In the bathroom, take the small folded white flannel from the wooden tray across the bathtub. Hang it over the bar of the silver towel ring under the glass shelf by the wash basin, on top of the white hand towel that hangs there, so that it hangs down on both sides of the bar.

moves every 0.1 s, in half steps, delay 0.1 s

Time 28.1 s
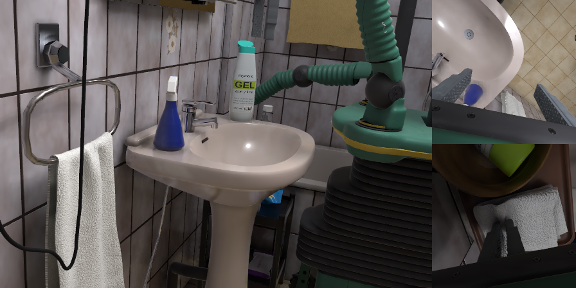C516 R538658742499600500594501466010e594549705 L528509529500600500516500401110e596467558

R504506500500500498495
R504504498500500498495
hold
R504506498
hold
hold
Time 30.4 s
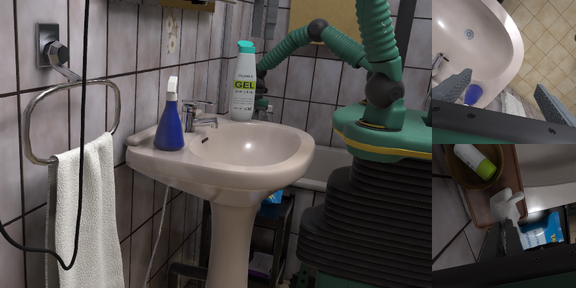C516 R551617734499600501594501466008e603500701 L528509530500600500516500401110e596467558

R553406468
R553406468
R552406466498498498500
R550406466
R550406466
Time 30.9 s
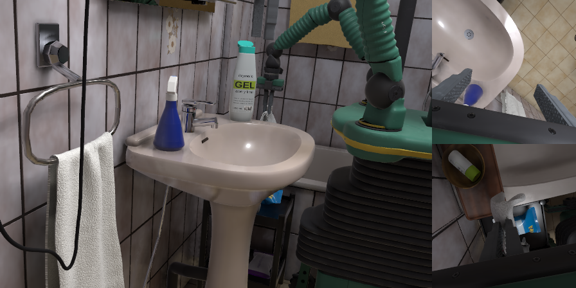C516 R564593726499600501594501467008e618479691 L528509530500600500516500401110e596467558

R548408462
R543410455
R534414446498504498500
R525416437498508498500
R516420430498512498500
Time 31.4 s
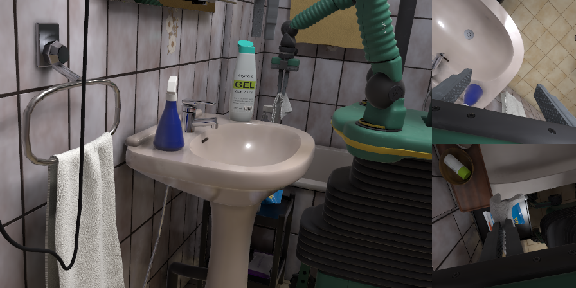C516 R576568713499600501594501465008e638465675 L528509529500600500516500401110e595467558

R512424426498514498500
R508432431498512500500
R507444441498508500500
R505456457498506498500
R503468470498506498500
